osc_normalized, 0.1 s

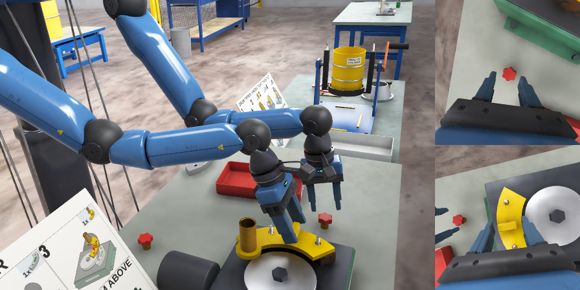R 648 160 114, 39 12 -91, 29 -96 0, 58. L 634 327 73, 16 3 -99, -84 -52 -15, 48. Base. Camera 990 -402 657, -62 63 -46, 74 67 -7

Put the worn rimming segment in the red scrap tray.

[0.000, 0.002, -0.004, 0.000, 0.000, 0.000, -0.23, 0.002, 0.001, 0.004, 0.001, -0.007, 0.000, -0.03, 0.000, 0.000, 0.000]
